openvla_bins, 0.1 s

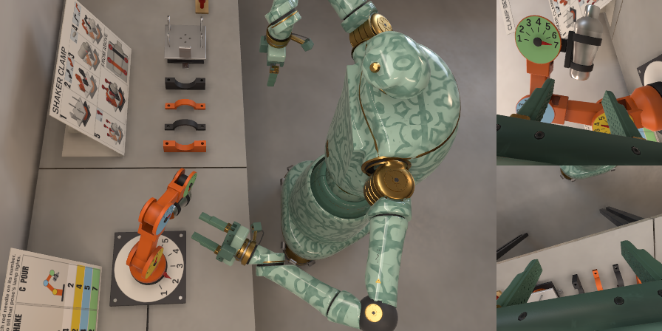R 68 -298 1309, -10 40 91, -2 92 -40, 110. L -127 164 1161, -89 -46 8, -33 75 57, 67. Base. Camera 1310, 10 -40 -91

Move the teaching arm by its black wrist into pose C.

done
